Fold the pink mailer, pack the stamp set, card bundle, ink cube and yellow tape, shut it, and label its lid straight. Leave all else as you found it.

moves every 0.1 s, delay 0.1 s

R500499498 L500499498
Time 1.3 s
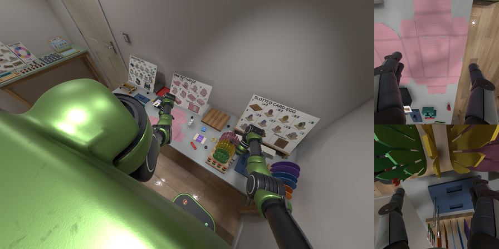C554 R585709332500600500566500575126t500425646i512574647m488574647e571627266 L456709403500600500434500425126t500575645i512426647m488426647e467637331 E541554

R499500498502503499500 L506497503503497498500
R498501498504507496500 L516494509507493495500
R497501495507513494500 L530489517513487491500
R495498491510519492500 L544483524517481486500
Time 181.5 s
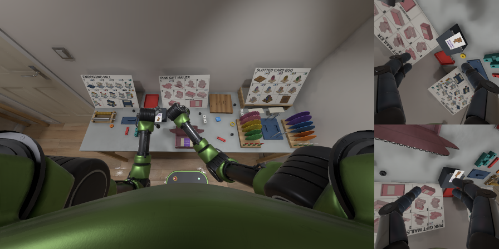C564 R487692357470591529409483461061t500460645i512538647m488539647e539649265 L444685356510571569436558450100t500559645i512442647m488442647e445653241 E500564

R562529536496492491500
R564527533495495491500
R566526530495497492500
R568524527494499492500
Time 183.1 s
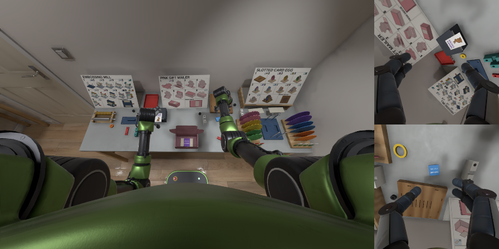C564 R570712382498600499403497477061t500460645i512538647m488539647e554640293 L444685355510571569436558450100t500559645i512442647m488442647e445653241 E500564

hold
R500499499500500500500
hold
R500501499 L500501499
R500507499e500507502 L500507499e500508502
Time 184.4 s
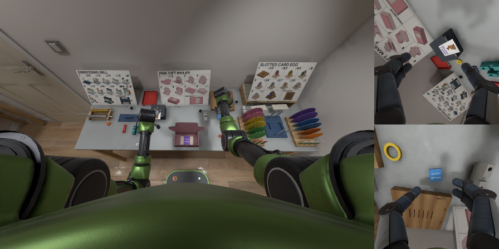C564 R571714381498600499403498478061t500460645i512538647m488539647e555639294 L444687355510571569436558450100t500559645i512442647m488442647e445653241 E500564

R500512499 L500512499
hold
hold
hold
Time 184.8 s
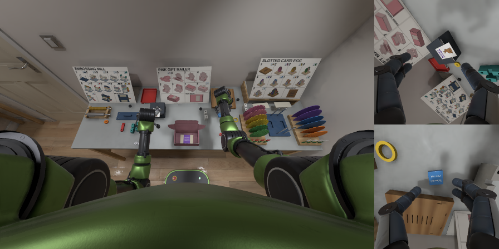C564 R571712382498600499403498478061t500460645i512538647m488539647e555639293 L444685355510571569436558450100t500559645i512442647m488442647e445653241 E500564

R501517499
R503533500501500500500
R503540500
R502535499
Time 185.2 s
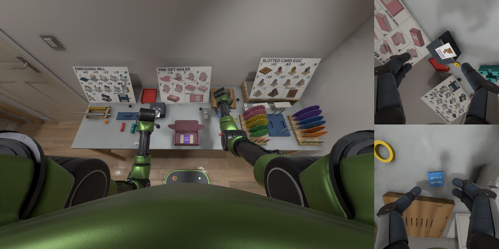C564 R571717382498600499403498478061t500460645i512538647m488539647e555638295 L444685355510571569436558450100t500559645i512442647m488442647e445653241 E500564

R501525498
R500516499
R500508499
R500503499
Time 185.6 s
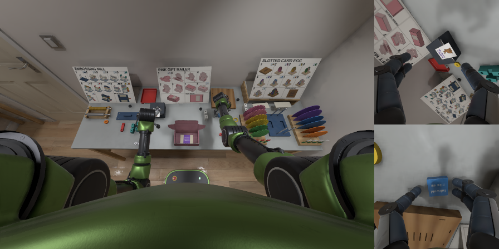C564 R571727382498600500403498478061t500460645i512538647m488539647e555636298 L444685355510571569436558450100t500559645i512442647m488442647e445653241 E500564

hold
Rt500504501i500496500m500496500
Rt500512500i500488500m500488500
Ri500488500m500488500
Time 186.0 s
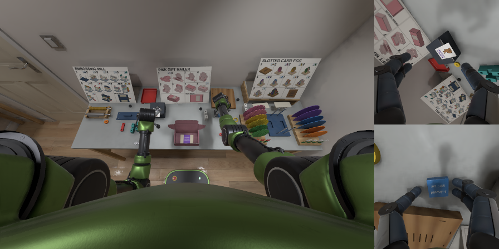C564 R572727382499600500403499478060t500461645i512538647m488538647e555635300 L444685356510571569436558450100t500559645i512442647m488442647e445653241 E500564

R499502498t500512500i500488500m500488500
Rt500511500i500494500m500495500
Rt500505500i500494500m500495500
Rt500502499i500498499m500498499
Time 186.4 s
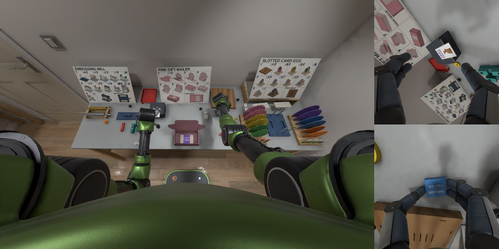C564 R572727382499600500403499478037t500471646i512526647m488526647e555635299 L444685356510571569436558450100t500559645i512442647m488442647e445653241 E500564

Rt500505498i500495498m500495498
Rt500506498i500495498m500495498
R499499498t500507499m500496499
R499495498
R499488499
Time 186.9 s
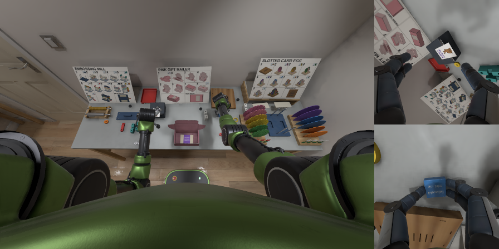C564 R572727382499600500403499478036t500471645i512524646m488524646e555635299 L444685355510571569436558450100t500559645i512442647m488442647e445653241 E500564

R500480500
R500468500
R500454498
R499454497
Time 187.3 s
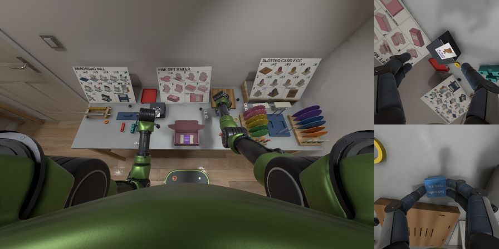C564 R571722382498600500403498478036t500472645i512525646m488525646e555637296 L444685355510571569436558450100t500559645i512442647m488442647e445653241 E500564

R499468497
hold
R500495499
hold
